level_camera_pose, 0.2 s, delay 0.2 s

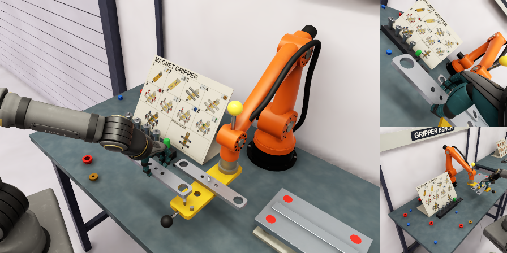R -85 576 586, 1 100 1, 68 -1 73, 33, tips 13 16 104, 18 61 105, 3 62 105. Base. Camera 782, 1 60 80, 100 -1 0
R479644397501600501568499573033t500500500i500500500m500500500 B500500500

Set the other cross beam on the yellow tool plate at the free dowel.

R486644391501600501568499573018t501518496i499488497m500494498
